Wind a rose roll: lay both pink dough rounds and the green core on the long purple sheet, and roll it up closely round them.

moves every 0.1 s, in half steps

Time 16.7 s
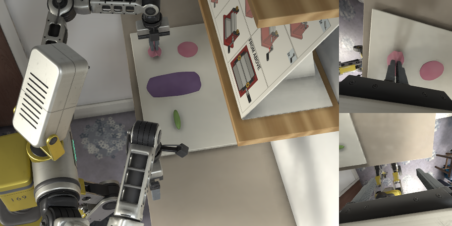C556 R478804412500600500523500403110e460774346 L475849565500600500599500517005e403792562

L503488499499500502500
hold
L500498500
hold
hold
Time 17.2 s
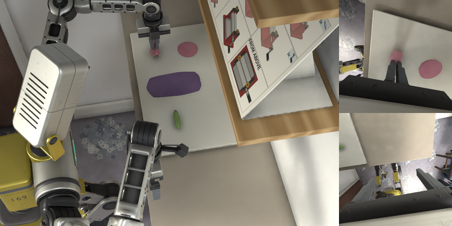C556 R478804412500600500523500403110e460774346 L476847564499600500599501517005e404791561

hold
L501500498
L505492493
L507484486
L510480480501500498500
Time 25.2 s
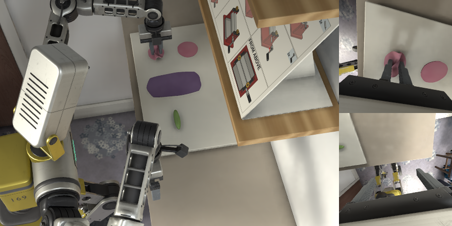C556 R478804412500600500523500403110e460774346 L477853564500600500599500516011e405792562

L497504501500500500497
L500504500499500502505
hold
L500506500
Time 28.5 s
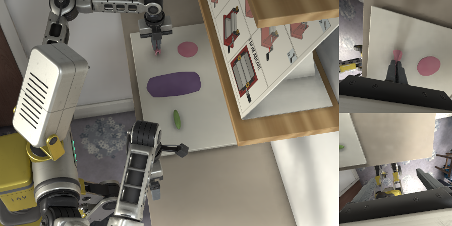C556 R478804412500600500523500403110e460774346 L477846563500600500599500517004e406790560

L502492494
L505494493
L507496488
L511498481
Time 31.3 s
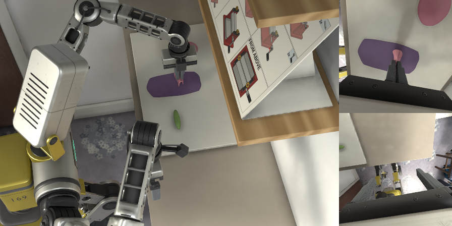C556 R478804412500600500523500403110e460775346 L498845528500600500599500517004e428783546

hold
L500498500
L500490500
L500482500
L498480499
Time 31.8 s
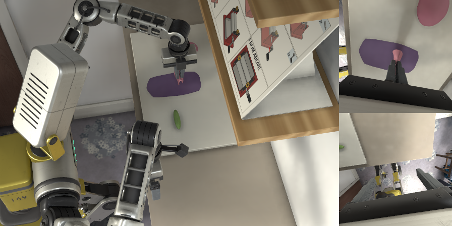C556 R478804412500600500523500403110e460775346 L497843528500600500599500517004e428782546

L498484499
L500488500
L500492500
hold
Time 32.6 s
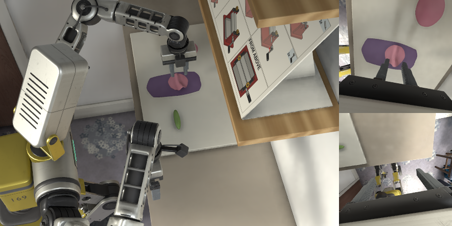C556 R478804412500600500523500403110e460775346 L497841528501600499599499517034e427781546

hold
hold
L500508500502500501493
L500516500502500501485
L501520498
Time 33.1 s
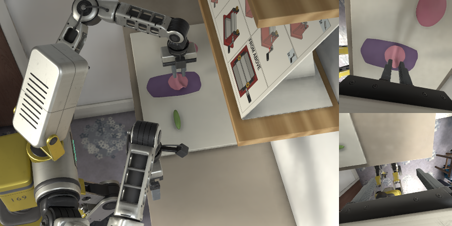C556 R478805412500600500523500403110e460775346 L497843528500600500599500517019e427781546

L501520496499500502493
L501518498
L503518499500498500495
L501518498
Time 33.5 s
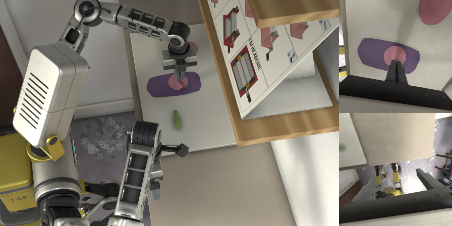C556 R478804412500600500523500403110e460775346 L498847528500600500598500517004e428783546

L499518497500500500500
hold
L500504500
hold
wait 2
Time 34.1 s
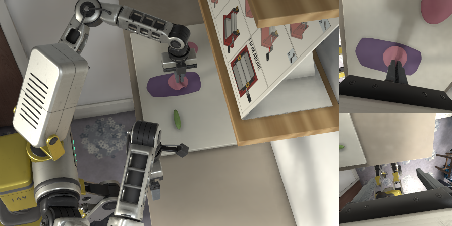C556 R478804412500600500523500403110e460775346 L498849528500600500599500517004e429783546

L500504500
L500506500
L500506500
L500504500
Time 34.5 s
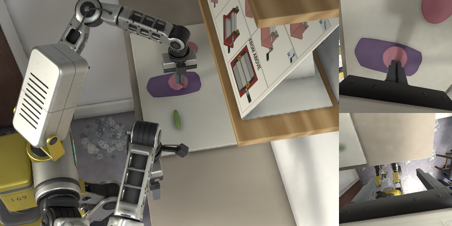C556 R478804412500600500523500403110e460775346 L498850528500600500599500517004e429784547

L501506498
L501506498
L498504499
L498504499
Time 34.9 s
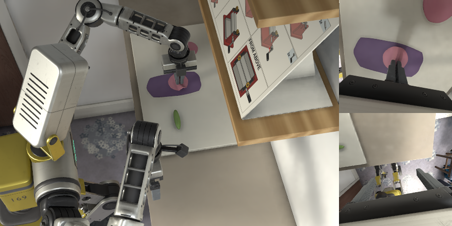C556 R478804412500600500523500403110e460775346 L497851527500600500599500517004e429784547

L500504500
L500506500
L500506500
L500506500
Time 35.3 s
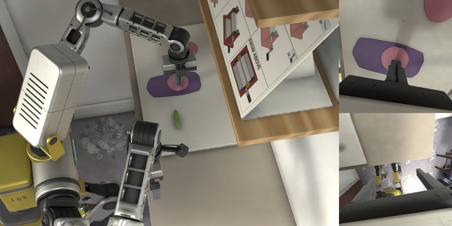C556 R478804412500600500523500403110e460775346 L497852527500600500599500517004e429784547

L500506500
hold
L500504500
L500504500
hold
L500500500
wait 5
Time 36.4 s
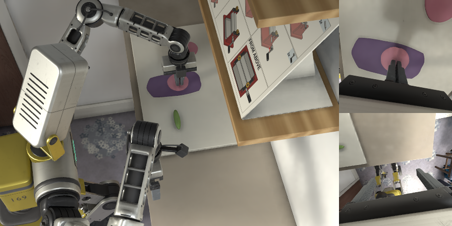C556 R478804412500600500523500403110e460775346 L497852527500600500599500517004e429785547

L499492502
L501482503
L500476504
L500478506501502498500
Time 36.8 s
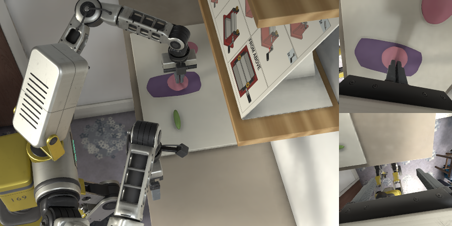C556 R478805412500600500523500403110e460775346 L497849528500600500599500517004e429784547

L501482509
L503488510500500500506
L505492515
L506496524500500500505
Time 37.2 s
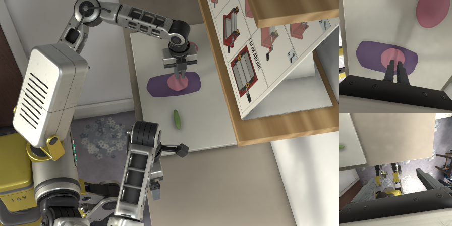C556 R478805412500600500523500403110e460775346 L498846531500600500599500517014e428783547

L508496537
L510498548500500500505
L512498558
L513500562500500500505
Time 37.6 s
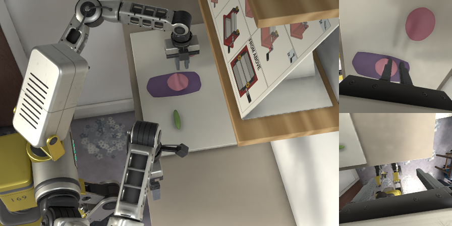C556 R478804412500600500523500403110e460775346 L501846541500600500599500517024e428785548

L513500567
L515500570500500500505
L513500567
L512498560502500501505
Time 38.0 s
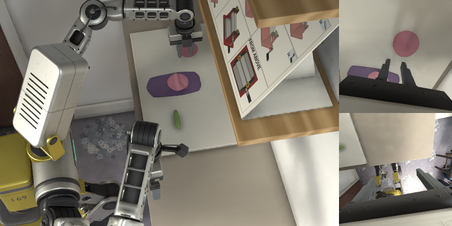C556 R478804412500600500523500403110e460775346 L503846556500600499599500517034e431789549

L509498550
L508498541
L505502532
L504506523
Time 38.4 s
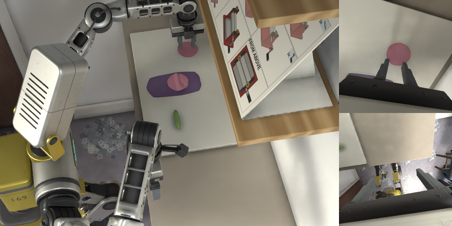C556 R478804412500600500523500403110e460775346 L505846564500600500599500516034e434792548

L503510520
L504512518
L506516513
L505516508
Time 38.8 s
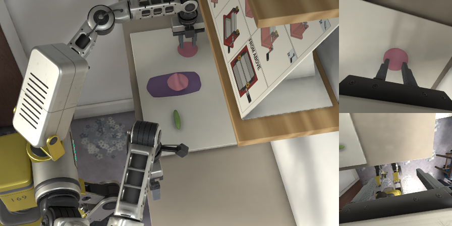C556 R478804412500600500523500403110e460775346 L506849567500600500599500517034e436794548

L502512505
hold
hold
hold
L501504498
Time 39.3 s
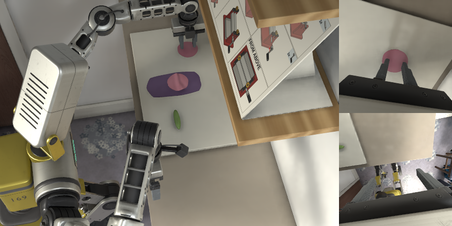C556 R478804412500600500523500403110e460775346 L506850568500600500599500517034e436795548

L501508498
L500510500
L499508502
L499508502
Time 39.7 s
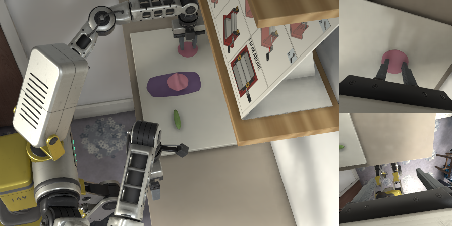C556 R478804412500600500523500403110e460775346 L506852568500600500599500516034e436796548

L500510500
hold
hold
L500500500499500497500
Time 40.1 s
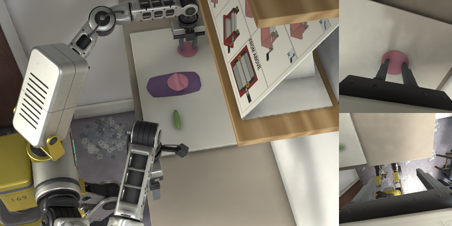C556 R478804412500600500523500403110e460775346 L506853567500600500599500516034e436796548

hold
L500500500500500500500
hold
hold
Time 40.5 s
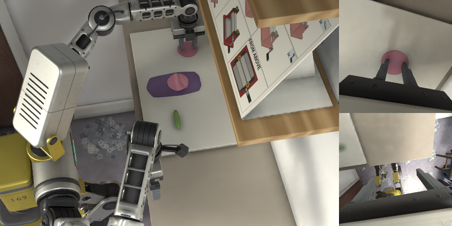C556 R478804412500600500523500403110e460775346 L506853567500600500599500516034e436796549

hold
L500502500
L500504500
L500504500
L500506500500500500497
L500506500500500500497
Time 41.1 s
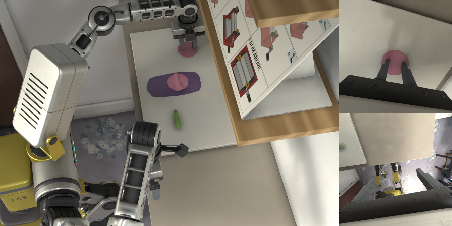C556 R478804412500600500523500403110e460775346 L506853567501600500599499516031e436796549

L500506500500500500497
hold
L502506501500500500497
hold
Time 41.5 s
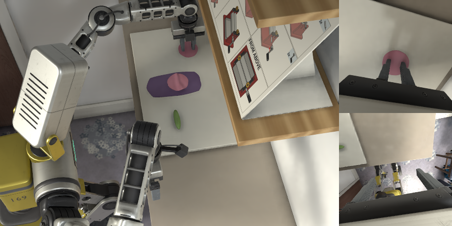C556 R478804412500600500523500403110e460775346 L506853567500600500599500516026e436796549

L502506501500500500497
hold
L500506500500500500496
hold
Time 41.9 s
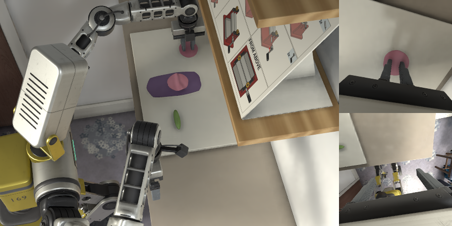C556 R478804412500600500523500403110e460775346 L506853567500600500599500516021e436796549

L502504501500500500496
hold
L500506500500500500497
hold
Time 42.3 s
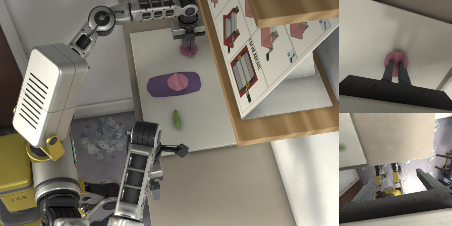C556 R478804412500600500523500403110e460775346 L506853567500600500599500516014e436796549

L499506502498500499497
hold
L500506500500500500497
hold
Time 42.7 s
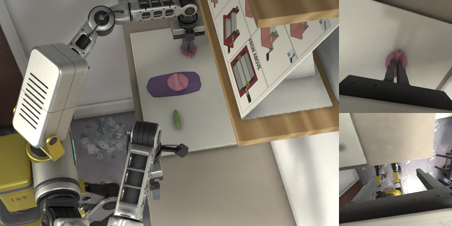C556 R478804412500600500523500403110e460775346 L506853567501600500599499516008e436796549

L500506500500500500497
hold
hold
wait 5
L500494500
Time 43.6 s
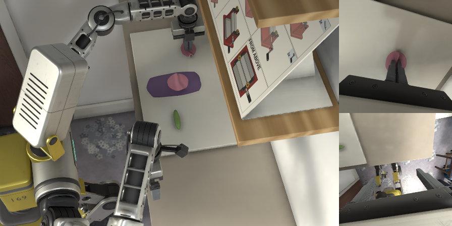C556 R478804412500600500523500403110e460775346 L506853567501600500599499517004e436796549

L500486500
L501478498
L499478497
L499478497499500502500
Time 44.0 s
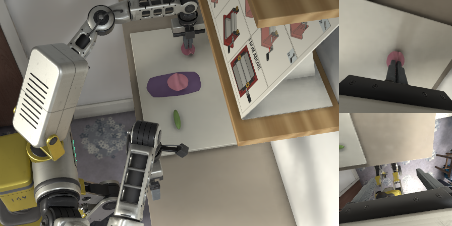C556 R478804412500600500523500403110e460775346 L506849567501600500599499516004e436795548

L497480497
L498484495
L498486495502500501500
L500486494
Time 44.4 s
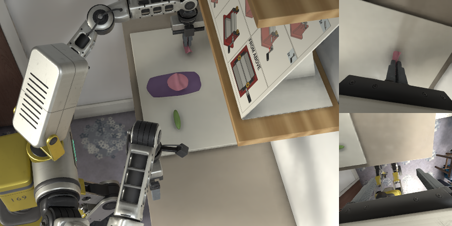C556 R478804412500600500523500403110e460775346 L505846566500600500599500517004e436793547

L499488491
L496492488
L491496484
L488494476
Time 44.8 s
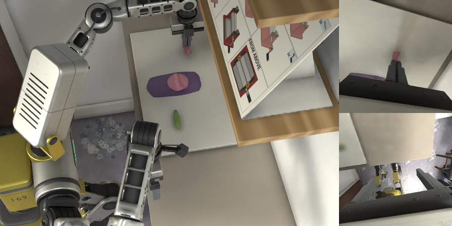C556 R478804412500600500523500403110e460775346 L504844564500600500599500516004e434791548

L486492469
L484494462
L483496455
L478496451
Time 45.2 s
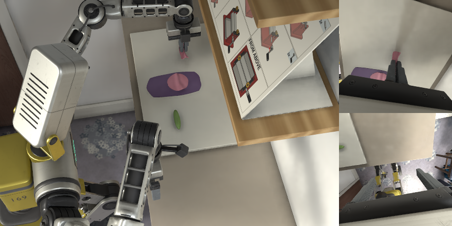C556 R478804412500600500523500403110e460775346 L501842556500600501599500517004e429788549

L476496450
L477496449
L475496446
L477494447
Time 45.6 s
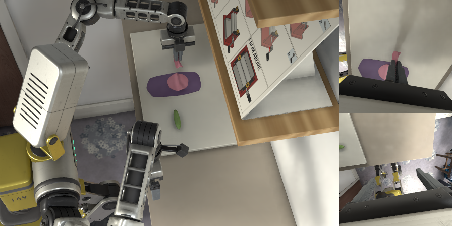C556 R478805412500600500523500403110e460775346 L496842545500600501599500517004e424785551

L478496449
L480496452
L480496456
L484498462
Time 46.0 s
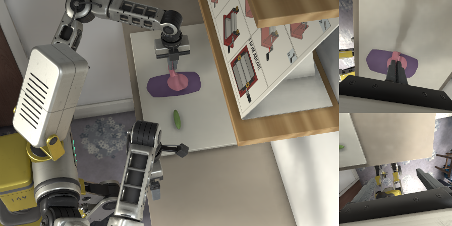C556 R478804412500600500523500403110e460775346 L491841534500600501599500517004e421782550

L489500468
L490500475
L491500479
L492502482
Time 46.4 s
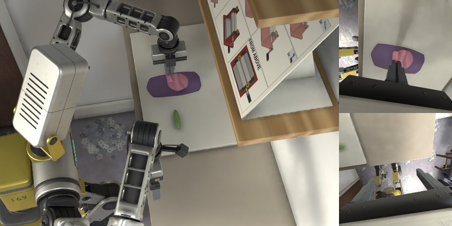C556 R478804412500600500523500403110e460775346 L489841529500600500599500517004e420781550

L494502483
L495500485
L495498490
L496500494
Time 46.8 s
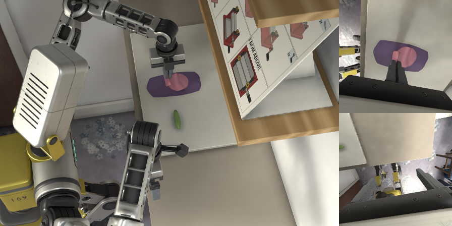C556 R478804412500600500523500403110e460775346 L488841526500600500599500517004e420780550

hold
hold
hold
hold
L502500501500500500530
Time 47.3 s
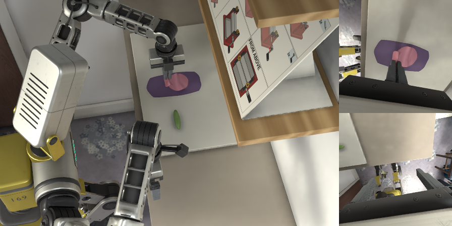C556 R478804412500600500523500403110e460775346 L488841525500600500599500517006e420780550

L501498503
hold
L500500500498498499500
hold
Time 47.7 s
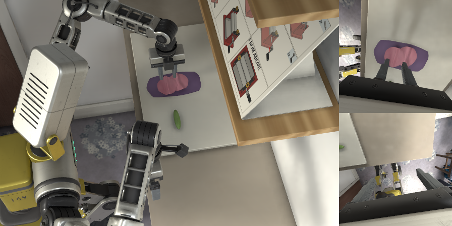C556 R478804412500600500523500403110e460775346 L488841526500600500598500517034e420780550

L500500500500500500500
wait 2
L504500472500500500505
L510500444
L513500432e533498480
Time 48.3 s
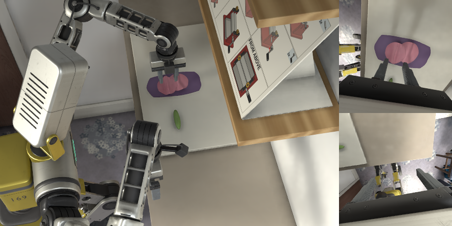C556 R478804412500600500523500403110e460775346 L489841520500600500599500517039e422779547

L511502436e535510487
L511504442
L510502444500500500503
L509500448e527500478
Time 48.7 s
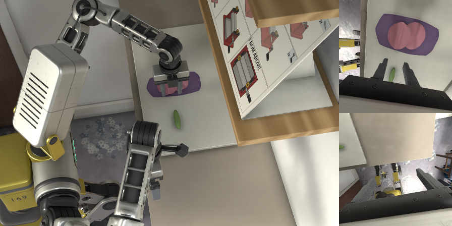C556 R478805412500600500523500403110e460774346 L491841507500600500599500517042e429779543

L509502452e533522493
L510502457e537544503
L508502460500502500504e540556507
L504502465e540566508
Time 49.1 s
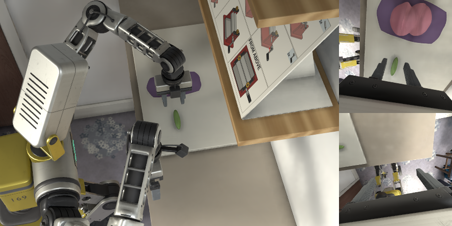C556 R478805412500600500523500403110e460775346 L493841498500600500599500517046e437787543

L503502475e533564508
L500502487
L500500496498500499500e506516502
hold
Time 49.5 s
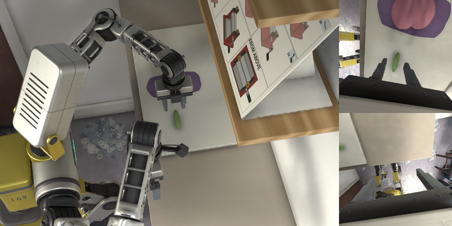C556 R478805412500600500523500403110e460775346 L493841494500600500599500516046e441795544

hold
hold
hold
L503508497492498499500
L507514492486498497500e492504510
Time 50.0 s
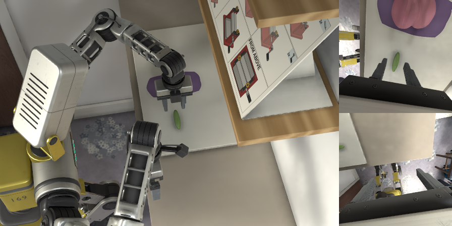C556 R478804412500600500523500403110e460775347 L493842494500600497599500517046e441796544

L508518490482500496500
L507516488482500496500e487502512
L504516489482500497500
L505514491482500497503e487500512
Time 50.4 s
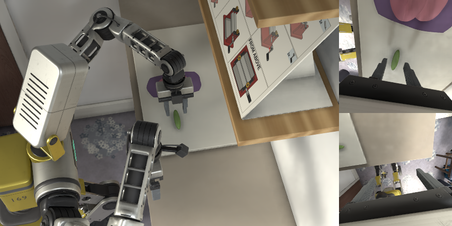C556 R478805412500600500523500403110e460775347 L495846491503599485599500517046e439797547

L503516493
L502514494496500499494e497494501
L501514496
L501512498e499490497
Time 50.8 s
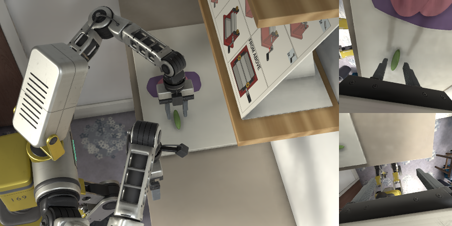C556 R478804412500600500523500403110e460774346 L495849490504598480599500517043e438797548

L499514497
L501512498500500500497e498490495
L501512498
L501510498e500490496
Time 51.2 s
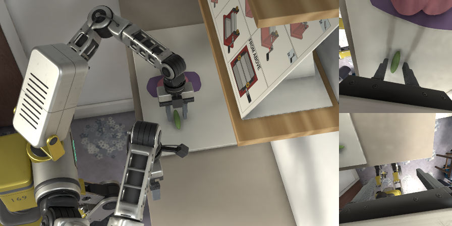C556 R478805412500600500523500403110e460775347 L495851490504598480599500517040e437795547

hold
hold
hold
hold
L500500500500500500491
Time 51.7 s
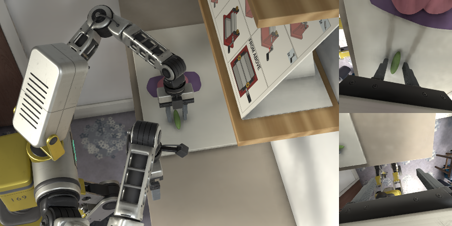C556 R478805412500600500523500403110e460774346 L495852490504598480599500517040e438794546

L501500498500500500482e500490496
hold
L503500499
L502502501
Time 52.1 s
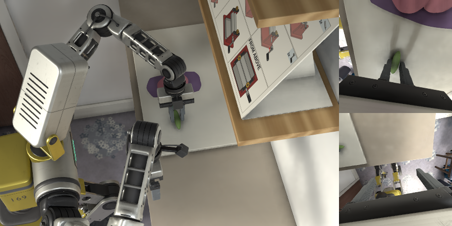C556 R478804412500600500523500403110e460774346 L496852489504598480599500517022e438793546

L500502500500500500495
hold
hold
hold
L499494502
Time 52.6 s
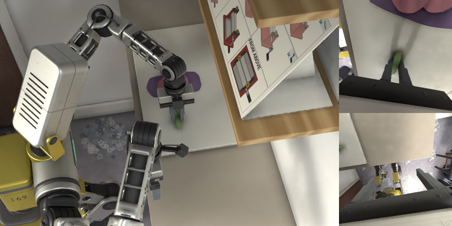C556 R478805412500600500523500403110e460774346 L496852489504598480599500517017e438793546

L498490506
L498488506
L498488506
L500486506
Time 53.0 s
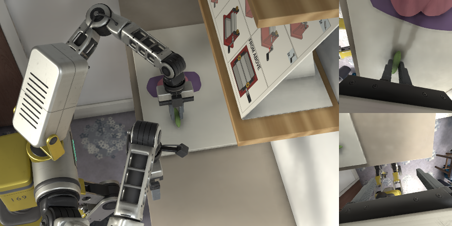C556 R478805412500600500523500403110e460774346 L495850490504598480599500517017e437792546

L500488506499500502500
L499492504
hold
hold
